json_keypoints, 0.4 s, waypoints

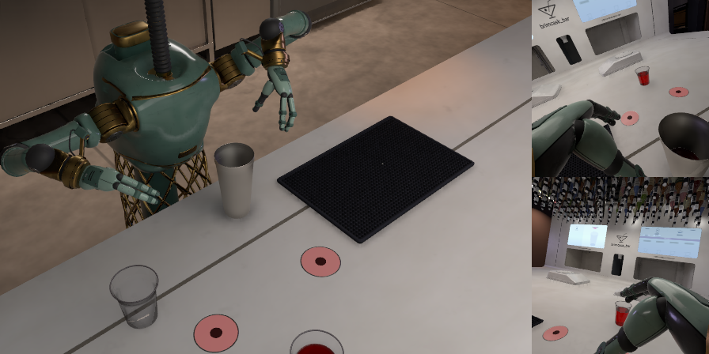R 422 -282 1147, 33 69 -64, 90 -3 44, 81, tips 13 -10 103, 18 89 104, 3 90 105. L 374 80 1133, 1 -44 -90, -100 0 -1, 81, tips 13 10 103, 18 -89 104, 3 -89 105. Camera 1222 -640 1901, -58 49 -65, 64 76 -1
{"right": {"points": [382.5, -365.2, 1224.4, 377.1, -281.1, 1125.2, 467.6, -283.8, 1169.1], "thumb": [12.6, -10.3, 103.3], "index": [17.8, 89.0, 104.3], "middle": [3.4, 89.6, 105.3]}, "left": {"points": [373.5, 133.3, 1240.5, 323.9, 79.8, 1132.7, 424.5, 80.1, 1133.3], "thumb": [12.7, 10.3, 103.3], "index": [17.8, -89.0, 104.3], "middle": [3.4, -89.5, 105.3]}}

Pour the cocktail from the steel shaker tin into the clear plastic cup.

{"right": {"points": [375.8, -396.3, 1173.8, 391.2, -290.3, 1099.9, 475.5, -316.6, 1148.0], "thumb": [12.6, -10.2, 103.3]}, "left": {"points": [372.3, 153.4, 1195.9, 322.1, 78.2, 1102.3, 422.7, 78.7, 1102.1]}}
